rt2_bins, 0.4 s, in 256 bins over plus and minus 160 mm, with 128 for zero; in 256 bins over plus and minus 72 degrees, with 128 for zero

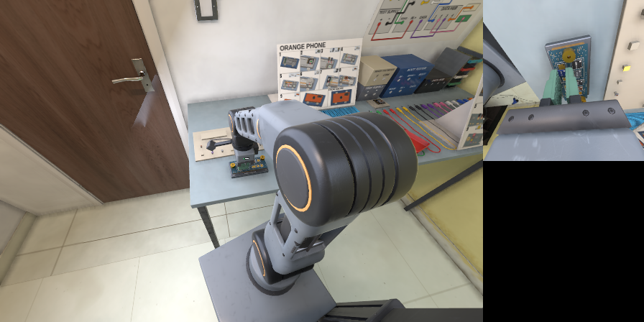R 356 -54 50, 0 0 -100, 96 -28 0, 11. Base. Head -27 51. Camera 8 131 545, 56 -29 -77, -46 -89 0

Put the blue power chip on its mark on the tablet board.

0 127 128 125 128 128 128 229 128 128 128 128 128
